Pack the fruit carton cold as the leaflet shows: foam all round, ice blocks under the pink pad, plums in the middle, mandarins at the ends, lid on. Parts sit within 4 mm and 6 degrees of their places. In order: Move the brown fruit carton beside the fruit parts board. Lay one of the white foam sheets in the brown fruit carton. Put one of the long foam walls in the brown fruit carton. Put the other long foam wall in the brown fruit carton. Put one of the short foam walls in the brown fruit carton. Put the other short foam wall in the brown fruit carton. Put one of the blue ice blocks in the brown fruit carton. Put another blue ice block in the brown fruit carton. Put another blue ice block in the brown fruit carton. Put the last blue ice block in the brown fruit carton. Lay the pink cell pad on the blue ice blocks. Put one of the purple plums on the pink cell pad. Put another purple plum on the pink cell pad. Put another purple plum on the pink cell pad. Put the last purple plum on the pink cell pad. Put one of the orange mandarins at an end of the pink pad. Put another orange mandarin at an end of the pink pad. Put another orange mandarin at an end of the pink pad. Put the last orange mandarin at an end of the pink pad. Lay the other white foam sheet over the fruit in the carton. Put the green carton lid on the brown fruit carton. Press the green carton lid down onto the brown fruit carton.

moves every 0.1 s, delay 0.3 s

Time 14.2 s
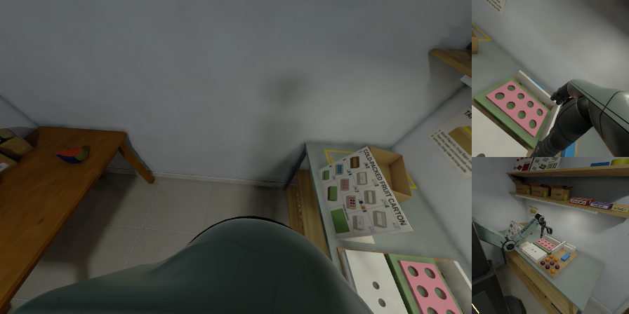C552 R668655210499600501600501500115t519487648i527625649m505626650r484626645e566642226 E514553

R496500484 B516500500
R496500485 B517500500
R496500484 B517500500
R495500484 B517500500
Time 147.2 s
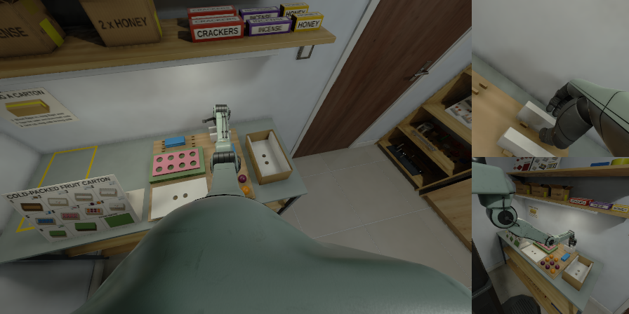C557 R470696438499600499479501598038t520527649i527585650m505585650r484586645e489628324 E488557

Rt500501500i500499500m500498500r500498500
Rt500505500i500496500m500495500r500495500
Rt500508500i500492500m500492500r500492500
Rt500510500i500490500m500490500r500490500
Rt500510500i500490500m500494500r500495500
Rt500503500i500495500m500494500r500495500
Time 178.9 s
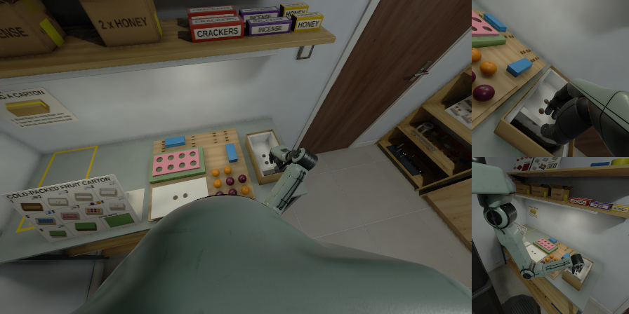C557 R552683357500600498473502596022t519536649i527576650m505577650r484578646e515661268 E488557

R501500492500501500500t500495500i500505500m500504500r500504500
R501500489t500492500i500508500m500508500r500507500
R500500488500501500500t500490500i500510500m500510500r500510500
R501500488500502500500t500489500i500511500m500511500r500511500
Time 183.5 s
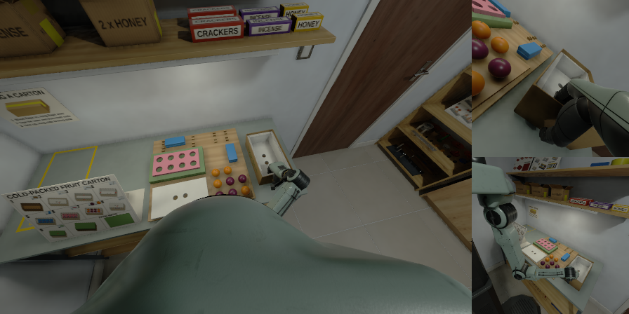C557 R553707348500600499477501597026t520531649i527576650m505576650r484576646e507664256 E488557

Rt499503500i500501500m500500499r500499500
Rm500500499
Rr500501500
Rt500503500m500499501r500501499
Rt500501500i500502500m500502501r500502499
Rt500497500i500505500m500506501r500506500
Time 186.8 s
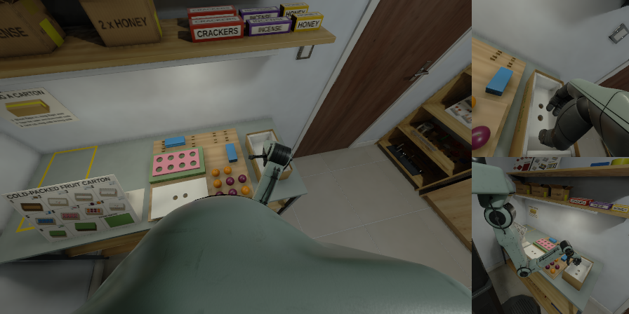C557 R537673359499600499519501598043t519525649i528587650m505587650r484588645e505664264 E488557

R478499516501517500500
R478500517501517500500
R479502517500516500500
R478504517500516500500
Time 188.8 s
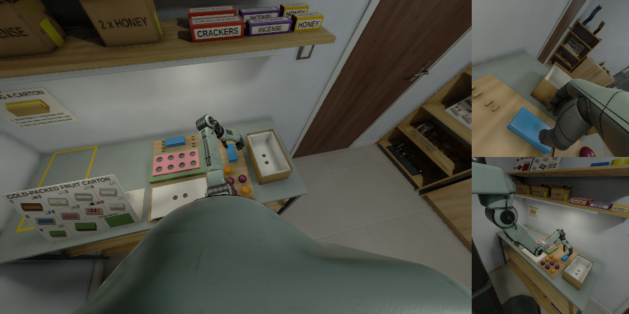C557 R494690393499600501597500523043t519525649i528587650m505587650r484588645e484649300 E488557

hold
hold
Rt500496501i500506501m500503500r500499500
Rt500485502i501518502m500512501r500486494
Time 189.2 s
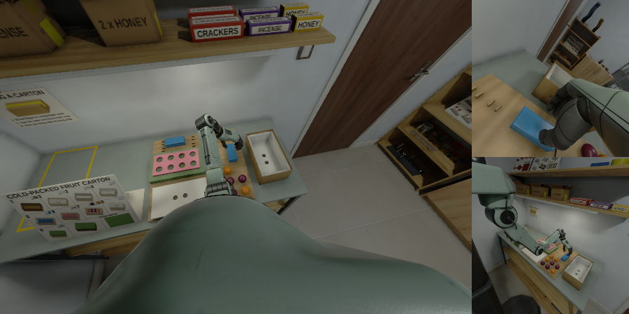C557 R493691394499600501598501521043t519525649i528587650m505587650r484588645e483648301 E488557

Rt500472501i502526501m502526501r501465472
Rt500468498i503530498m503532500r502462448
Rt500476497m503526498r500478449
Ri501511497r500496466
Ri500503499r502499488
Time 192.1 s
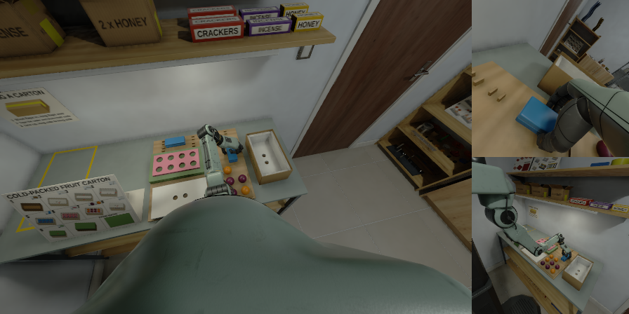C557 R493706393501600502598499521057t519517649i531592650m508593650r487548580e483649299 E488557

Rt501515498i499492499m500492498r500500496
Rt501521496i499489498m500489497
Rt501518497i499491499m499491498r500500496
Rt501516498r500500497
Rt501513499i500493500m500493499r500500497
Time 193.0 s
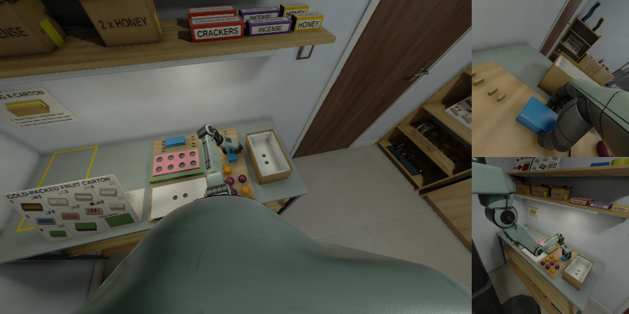C557 R493706393501600502598499521051t519519649i531590650m508590650r487549573e483649299 E488557

R500489500t500504500i500498500m500498500r500501500
R500481500t501505500r500500501
R501474500t501508499i499497500m500497500r500500501
R501467501t501507499
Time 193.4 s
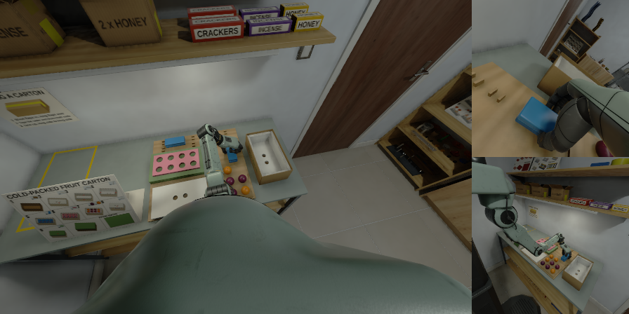C557 R493704393501600502598499521052t519518649i531589650m508590650r487550570e483649299 E488557

R502463501t500506499
R502462501499499499500t500505500
R502462501499498499500i500497500m500497499
R507466500500494500500t500505500r500500501
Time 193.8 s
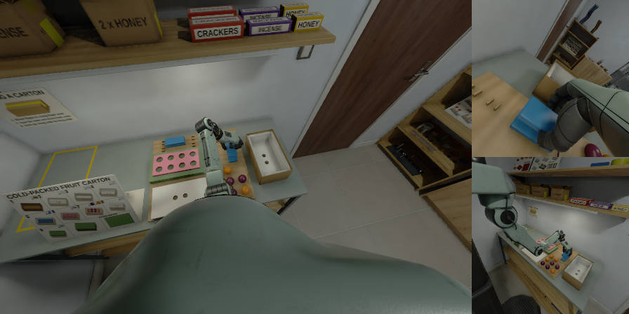C557 R493692393501600502598499521052t520519649i530590650m508590650r487550571e483649299 E488557

R513473500500488500500t500505499m500498499
R517486500499485500500t500504499i500499499r500500502
R519496500500484500500m500499500
R519500501500483500500r500500502
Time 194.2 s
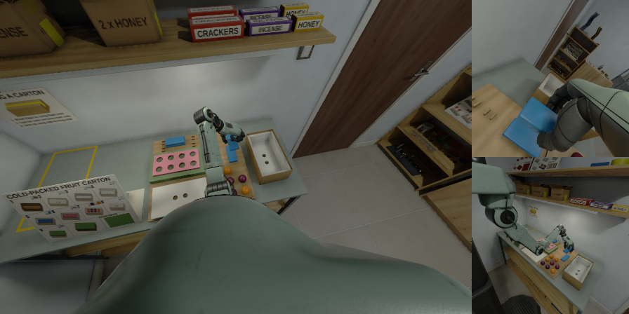C557 R496677394501600502596498528052t520518649i531590650m508590650r487550572e484648301 E488557

R519500501500483500500t500508499i500496500m500497499r500500501
R519499500501483500500t501511499i500494500m499494498r500500498
R519499500501483500500t501511499r500501497
R519499500500483500500
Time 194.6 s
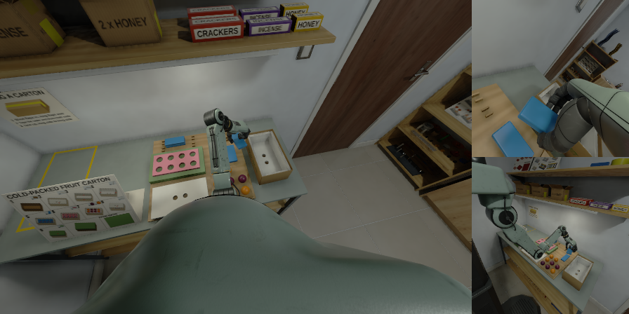C557 R504674394501600501586499552053t520518648i531590650m509590650r487550574e489651297 E488557

R519499502500483500500t501509499i499496499m500496499r500501497
R520499502501483500500t500508499r500501497
R520498502501483500500t500507500i500497500m500497500
R520498501500483500500t500506500i500497500r500499500
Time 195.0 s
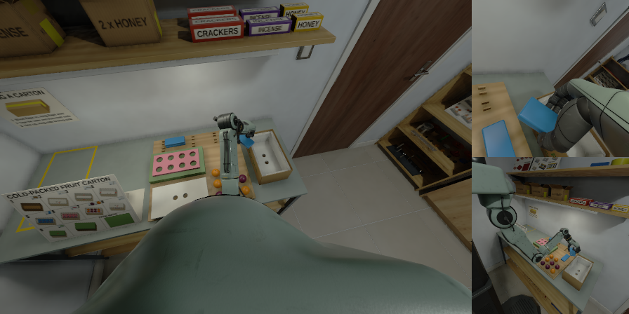C557 R512674395500600501569499572051t520519648i531589650m508589650r486551571e494655292 E488557

R520499500500483500500t500507500r500499501
R520499500501483500500t500506499
R519499501501483500500t500505499i500498499m500498499r500500502
R519499501500484500500t500504499r500499503
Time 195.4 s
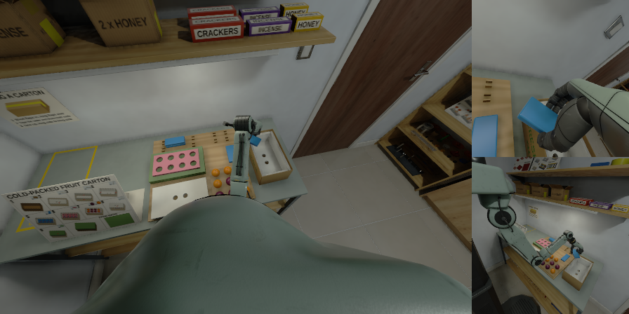C557 R521674396500600501547499588052t520518649i531590650m508590650r486551569e500656289 E488557

R519499501500484501500t500503500r500499504
R519499501500483501500t500506500i500497500m500497499
R520498501500483500500t501511499i499495500m500495499r500500499
R520499501500483500500t501512499r500501497
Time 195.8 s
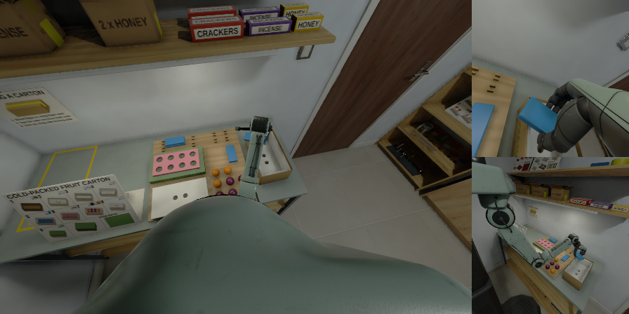C557 R530674396500600502523498597053t519518648i531590650m508590650r487550571e507655289 E488557

R519500501500483500500t501511499
R517500500500485500500t500509499r500501497
R515502500500487500500t500506499i500496499m500496499r500501498
R510510500500490501500t500505499i500497499m500497499r500500499
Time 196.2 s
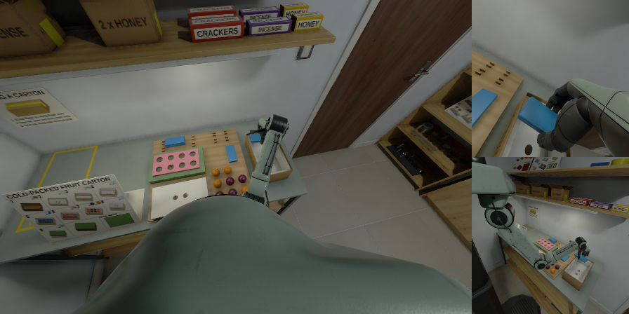C557 R538673397499600501496499600051t520519649i531590650m508590650r486550571e514653291 E488557

R506516501500494501500t500504500r500499502
R502515501500497500500t500506500i500498500r500499503
R500511500t501509500i500497500
R500506499t501510499i500496500m500496499r500501499
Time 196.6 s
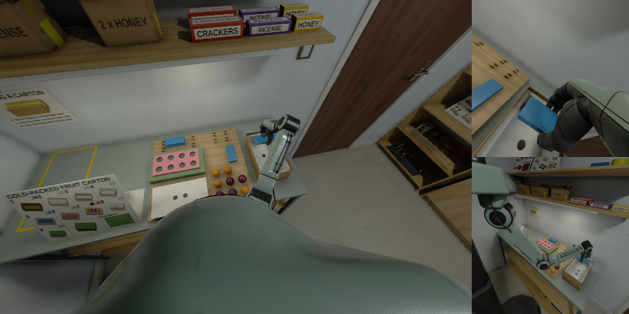C557 R544677397498600501478499598052t519518648i531589650m508589650r486551569e520650294 E488557

Rt501509499
R500499500t500507499i499496499m500496499r500501498
Rt500506499i499497499m500497499
R500500500t500504500m500498500r500499501
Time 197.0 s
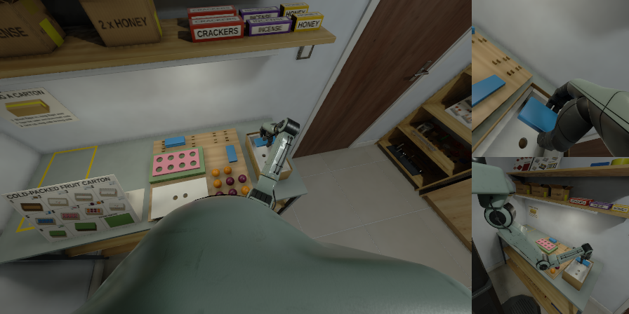C557 R544681397498600501477499597052t520519649i531590650m508590650r486551571e520651293 E488557

R500504500t500505500i500498500r500499502
R500510500t501508500i500496500m500496500
R500516500t501509499r500500499
R500521500t500508499
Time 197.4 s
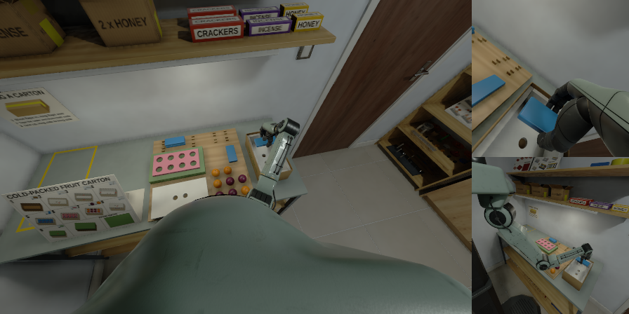C557 R544681397498600501477499597052t520518649i530589650m508590650r486551570e520651293 E488557

R500527500t500506499i500497500m500497499
R500532500t500505499r500500501
R500532500t500504499i500498499m500498499r500500503
R500529500t500503500r500499504
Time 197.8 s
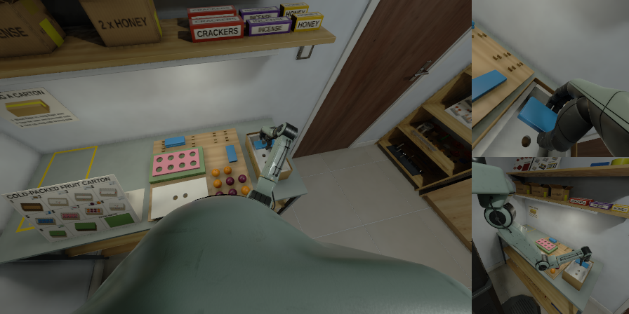C557 R544689397498600501477499597052t520518649i531590650m509590650r486550570e519651292 E488557

R500523500i500499500
R500517501t500507500i499498500m499497499r500499502
R500512501t501511499i499496500m499496499r500500499
R500509500t501510499r500501497
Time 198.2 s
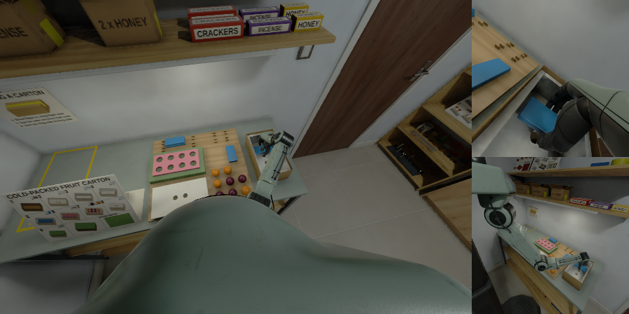C557 R544703397498600501477499597053t520517649i531589650m509590650r487550573e519652290 E488557

Rt500508499
R500501499t500506499m500497499r500501497
Rt500505499i500497499r500500499
Rr500500501
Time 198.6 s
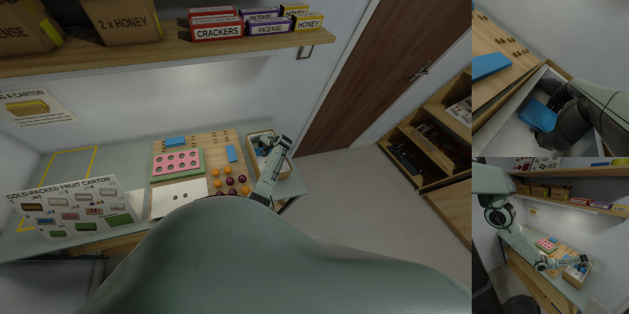C557 R544708398498600501477499597052t520519649i530590650m508590650r486550572e519652290 E488557

Rt500504500i500498500m500498500
Rt500501500i500499500m500499500r500500501
Rt500500501i500500501m500501500r500500499
Rt500499500i500501500
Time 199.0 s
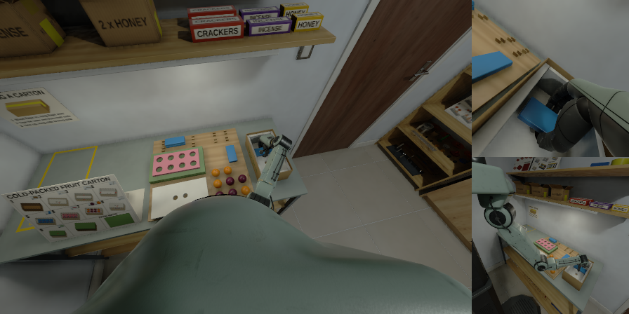C557 R544708397498600501477499597052t520518648i531590650m508589650r487550571e519653290 E488557

Rm500501500
Rt500498500i500501500m500501500
Rt500496500i500503500m500503500
Rt500494500i500504500m500504500
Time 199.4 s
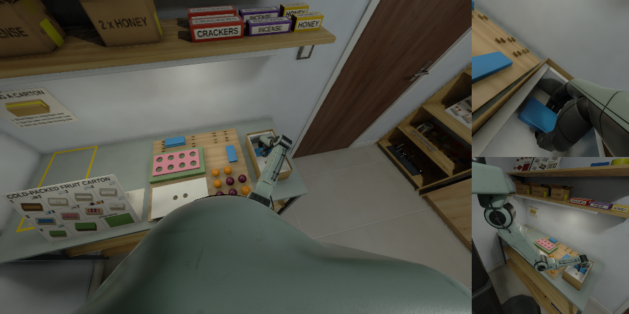C557 R544708398498600501477499597054t520517649i531591650m508591650r487550570e519653290 E488557

hold
Rt500496500
hold
R500499499502500500500
R500499499504500501500
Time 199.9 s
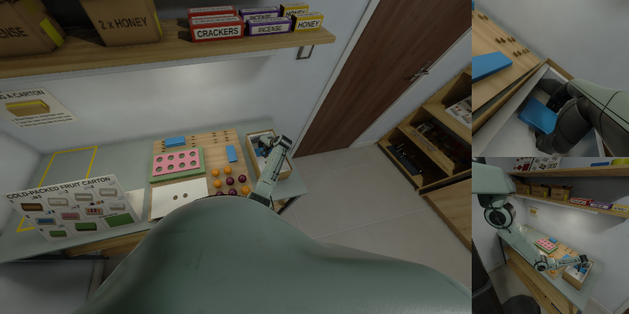C557 R544708397498600501477499597064t519512649i531595650m508595650r487550570e518653290 E488557

R500498498506500501500t500502500i500502500m500502500r500499503
R500497497508500502500t500503500r500499504
R500496497511500503500t500504500m500501500
R501496497512501503500
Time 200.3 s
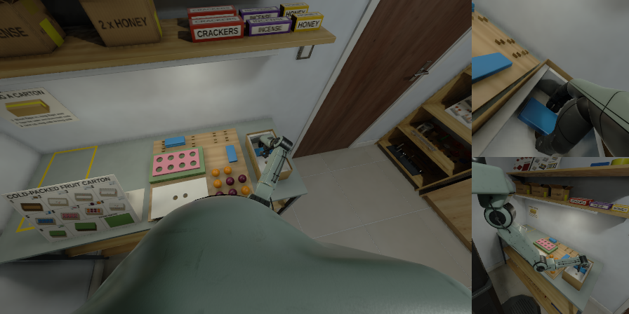C557 R544708397498600505477495597066t519510649i531595650m508595650r487550570e518653289 E488557

R501496496513501503500
R500496496513500503500r500500502
R500497496511500503500t500501500r500499503
R501498497509500502500r500499503
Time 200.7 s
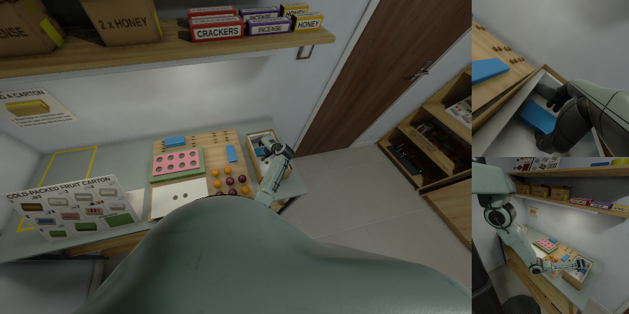C557 R544706397494598521478478595064t519514649i531597650m508597650r487549574e517657282 E488557

R501499498506500501500r500500503
R501499499504500501500r500500502
R500499499
Rr500500501
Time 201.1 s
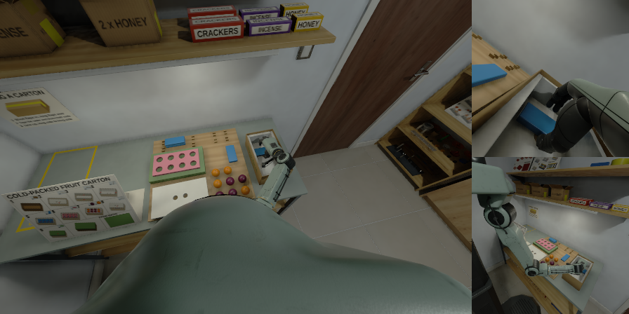C557 R545704395491593536479463590063t519515649i531597650m508597650r487548577e515659275 E488557

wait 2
R500501501t500504500i500496500m500496500
R500502502t500507500i500493500m500493500
R499502503t500510500i500490500m500490500
R499502503t500501500i500489500m500489500
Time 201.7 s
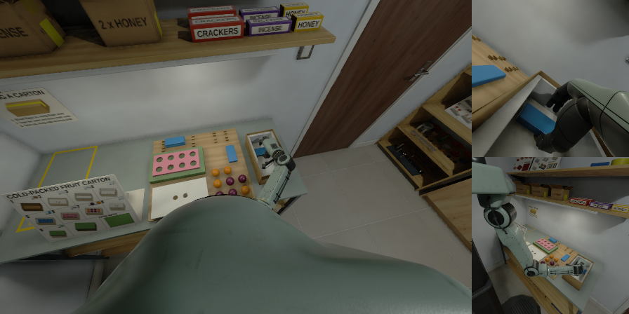C557 R545704395490592538479461590063t519515649i531597650m508597650r487549579e515660274 E488557

R499502503t500497500i500494500m500495500
R499502503i500494500m500495500
R499501505t500506499i500498499m500499499
R498500508501500500500t501519497i499493498m500493498r500500498
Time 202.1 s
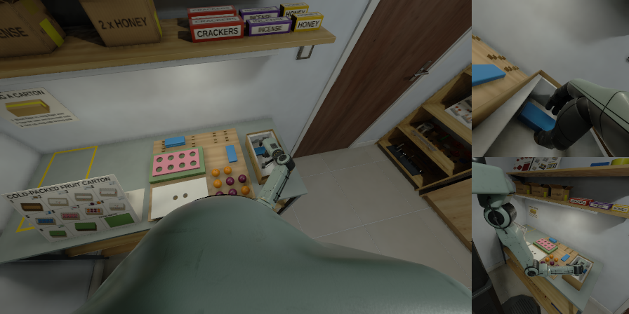C557 R544705396490592538479461590045t520522649i531587650m508587650r487549579e515659275 E488557

R498500509t500503500i500498500m500499500r500500501
R498500509t501511498i499493499m500494498r500500499
R498500508t502522494i499488497m500488496r500500497
R498500507t503531491i498483495m499484494
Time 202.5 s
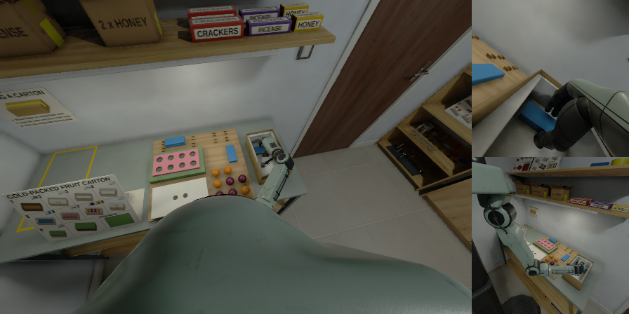C557 R544705399490592538479460589037t520525648i530581649m508582649r487549579e515659277 E488557

R498499506t502520494i499489497m499490497r500500496
R499500505t498484506i502513504m500512505r500500504
Ri502515504
Rt498480506r500500504
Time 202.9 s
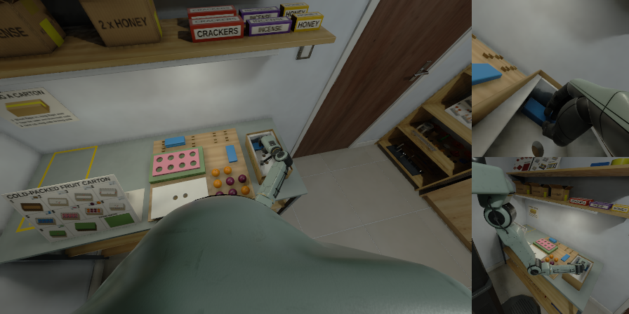C557 R543706402490592539479460589002t521547643i529568646m508569645r487549576e516658279 E488557

Rt499493501
hold
hold
R500499500498500500500
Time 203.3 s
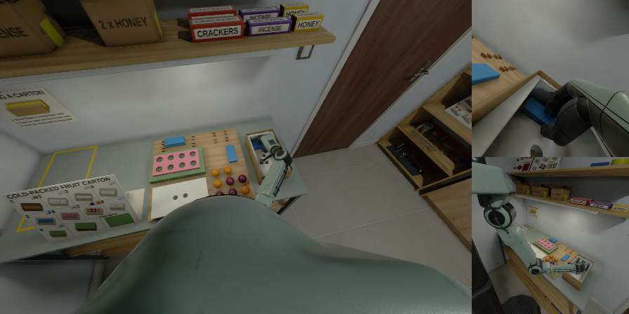C557 R543706404490592539479460589028t520533649i531580650m508580650r487549580e516657280 E488557

R500499500497500500500
R500499500496500499500
R499500500494500498500
R500499500494500498500
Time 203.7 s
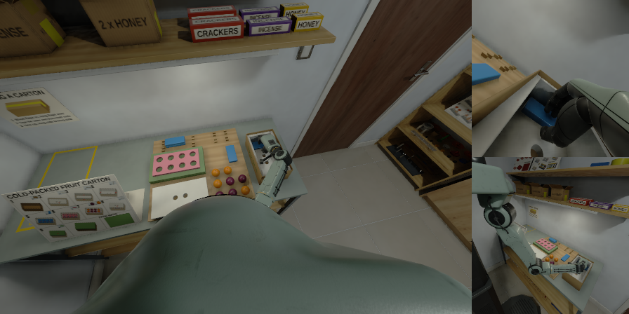C557 R543706404490592538479461590030t519531649i531580650m508581650r487549580e517657281 E488557

R500499500495500499500
R500500500495500499500
R500502500
R500503500
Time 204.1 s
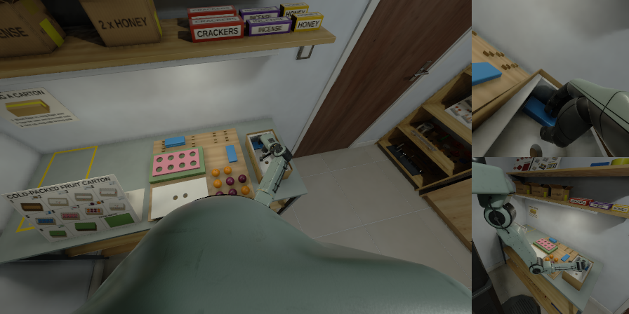C557 R543705403492595531478468592030t519531649i531581650m508581650r487549580e517656283 E488557

R499504499499500500500
hold
hold
Rm501499500
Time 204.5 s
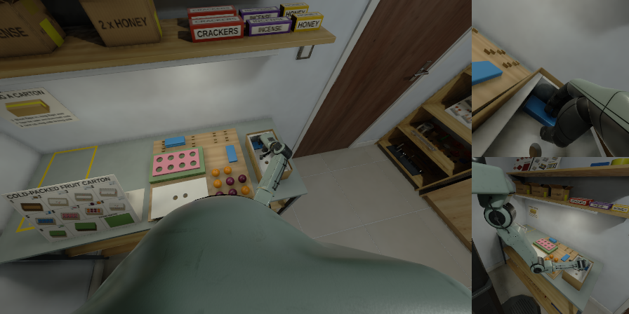C557 R543706403493596527478473594030t519531649i531581650m508581650r487549580e517656284 E488557

R500503498
R500503497
R500503497
R500503497
R500503496m500498500
